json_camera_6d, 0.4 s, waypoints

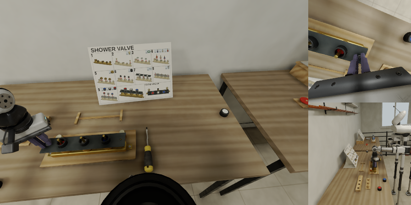R -398 149 487, -1 68 73, -81 43 -41, 9. Base. Head -6 47. Camera 558, 0 -68 -73
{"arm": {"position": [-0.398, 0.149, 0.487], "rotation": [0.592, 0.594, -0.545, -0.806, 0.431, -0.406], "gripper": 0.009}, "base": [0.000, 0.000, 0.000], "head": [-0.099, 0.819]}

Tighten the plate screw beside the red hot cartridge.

{"arm": {"position": [-0.398, 0.149, 0.487], "rotation": [0.592, 0.594, -0.545, -0.806, 0.431, -0.406], "gripper": 0.024}, "base": [0.000, 0.000, 0.000], "head": [-0.100, 0.819]}
